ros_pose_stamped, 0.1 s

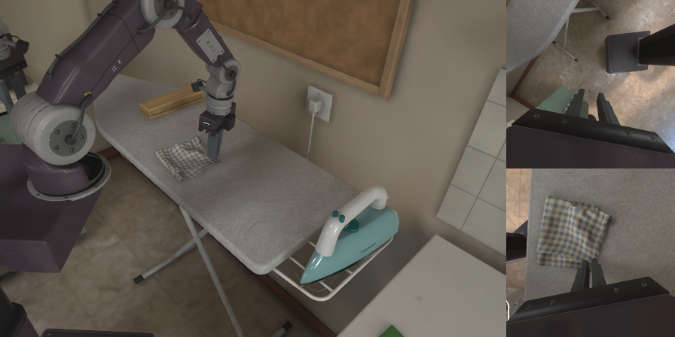R 389 -413 911, 4 14 -99, 92 -40 -2, 8. L 414 117 1021, 0 0 -100, -95 33 0, 30. Camera -498 -547 1554, 79 2 -62, 4 -100 2
right_pose: {position: {x: 0.3890, y: -0.4133, z: 0.9111}, orientation: {x: -0.835, y: -0.546, z: -0.055, w: 0.045}}
right_gripper: {position: 0.0082}
left_pose: {position: {x: 0.4139, y: 0.1169, z: 1.0210}, orientation: {x: 0.581, y: -0.814, z: 0.001, w: 0.001}}
left_gripper: {position: 0.0298}

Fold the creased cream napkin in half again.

right_pose: {position: {x: 0.3872, y: -0.3948, z: 0.9218}, orientation: {x: -0.800, y: -0.584, z: -0.092, w: 0.106}}
right_gripper: {position: 0.0210}
left_pose: {position: {x: 0.4138, y: 0.1168, z: 1.0211}, orientation: {x: 0.581, y: -0.814, z: 0.002, w: 0.001}}
